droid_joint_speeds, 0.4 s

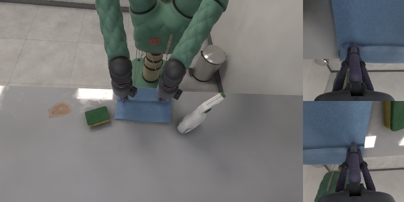R joints 2 38 16 77 -26 51 -13, 610 -211 925, 0 0 -100, 47 -89 0, 16. L joints -19 53 13 67 -23 56 61, 614 -28 924, 0 0 -100, 46 -89 0, 8. Torso joints 242. Camera 947 -162 1626, -42 10 -90, 2 99 11

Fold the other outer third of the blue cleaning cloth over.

[0.00, 0.01, 0.00, -0.01, 0.00, 0.00, 0.00, 0.70, 0.00, 0.00, 0.00, 0.00, -0.01, 0.00, 0.01, 0.69, 0.000]
